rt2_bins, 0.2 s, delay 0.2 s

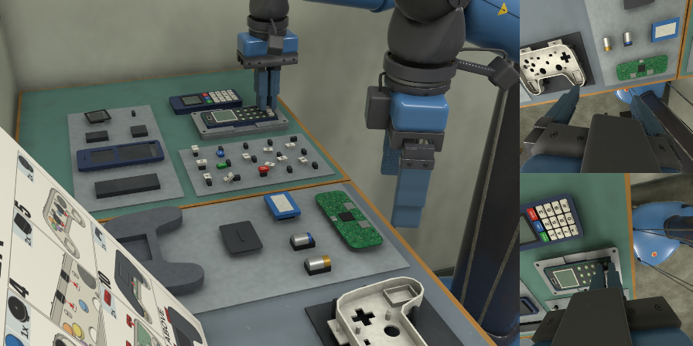R 337 -288 32, 0 0 -100, -92 38 0, 9. L 494 116 110, 0 0 -100, -71 -71 0, 94. Camera 959 420 448, -56 -65 -51, -76 65 1

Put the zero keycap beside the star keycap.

0 128 128 127 128 128 128 236 128 128 128 128 128 128 0
